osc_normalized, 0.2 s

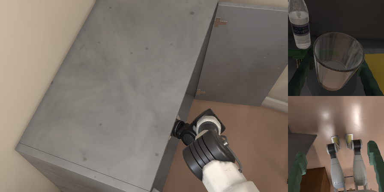R 448 29 526, -7 1 -100, 0 -100 -1, 124. L 578 845 160, 16 90 -41, 99 -17 0, 75. Camera 90 619 1413, 41 17 -90, 35 -94 -2

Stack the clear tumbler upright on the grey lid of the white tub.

[0.000, 0.000, 0.000, 0.000, 0.000, 0.000, -1.00, -0.006, -0.001, -0.009, 0.000, 0.000, 0.000, -0.08]
